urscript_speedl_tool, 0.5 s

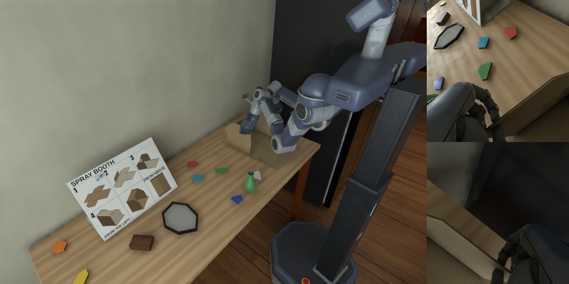R 310 801 1328, -23 97 -12, 59 24 77, 0, tips 18 37 104, 20 52 101, 6 46 61, -10 43 57, -22 42 52. L 147 795 1155, 10 97 23, 75 -23 62, 0, tips 19 -38 104, 21 -54 103, 7 -45 64, -10 -43 57, -22 -41 52. Base. Camera 946, -4 59 81, 100 7 0

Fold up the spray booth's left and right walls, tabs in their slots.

speedl(in_tool([-0.072, -0.007, -0.015, -0.03, 0.21, -0.05]), a=5) # right
rq_move(255) # right
set_thumb([0.000, 0.000, 0.000]) # right
set_index([0.000, 0.000, 0.000]) # right
set_middle([0.000, 0.000, 0.000]) # right
set_ring([0.000, 0.000, 0.000]) # right
set_little([0.000, 0.000, 0.000]) # right
speedl(in_tool([-0.077, 0.010, -0.013, 0.02, 0.20, 0.04]), a=5) # left
rq_move(255) # left
set_thumb([0.000, 0.000, -0.002]) # left
set_index([0.000, 0.002, -0.002]) # left
set_middle([0.000, 0.002, -0.001]) # left
set_ring([0.000, 0.000, 0.000]) # left
set_little([0.000, 0.000, 0.000]) # left
set_base([0.001, 0.001, 0.001])
